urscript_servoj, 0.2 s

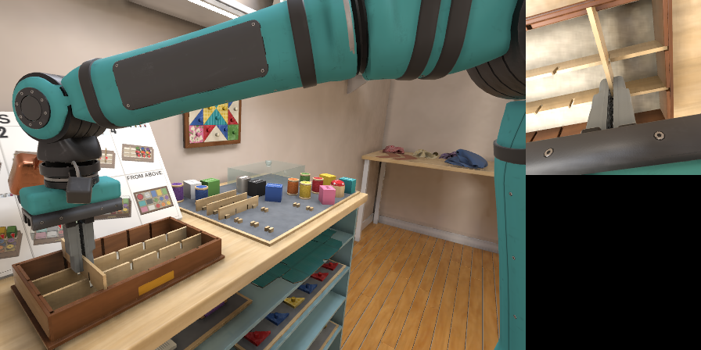R joints -6 7 97 0 75 27, 724 68 905, 0 0 -100, 37 93 0, 3. Camera 365 355 1136, 27 -94 -22, -96 -28 4
servoj([-0.1013, 0.1282, 1.6926, 0.0016, 1.3156, 0.4792])
rq_move(248)

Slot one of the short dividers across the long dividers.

servoj([-0.1013, 0.1292, 1.7029, 0.0018, 1.3043, 0.4798])
rq_move(255)
